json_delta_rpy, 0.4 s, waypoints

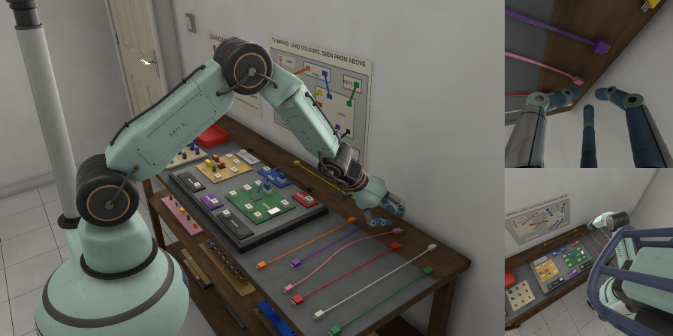R 659 -183 57, 58 -29 -76, 80 2 60, 25, tips 0 -24 146, 17 10 145, -16 9 145. Base. Camera -118 -802 758, 43 76 -49, 84 -53 -8

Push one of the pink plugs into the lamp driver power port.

{"arm": {"position": {"x": -1.3, "y": 0.3, "z": 0.6}, "rotation": {"roll": 13.4, "pitch": -2.0, "yaw": -20.3}, "grip": 0.22, "thumb": {"thumb_x": 0.0, "thumb_y": -0.3, "thumb_z": 0.9}, "index": {"index_x": 3.9, "index_y": 2.9, "index_z": 1.5}, "middle": {"middle_x": -4.6, "middle_y": 2.6, "middle_z": 2.0}}, "base": {"forward": 0.0, "left": 0.1, "turn_left": 0.0}}
